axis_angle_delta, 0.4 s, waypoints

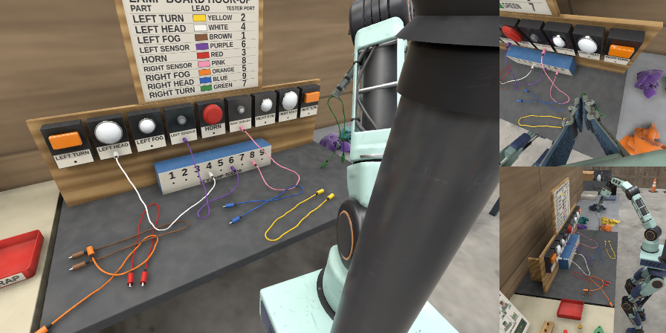R 564 -302 329, 37 30 -88, 62 -78 0, 3. Base. Camera -158 268 558, 81 -28 -52, -33 -94 -1

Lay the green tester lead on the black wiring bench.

position: -6.6 10.2 -10.4; rotation: -0.62 0.79 0.00 17.7; gripper: 0.0
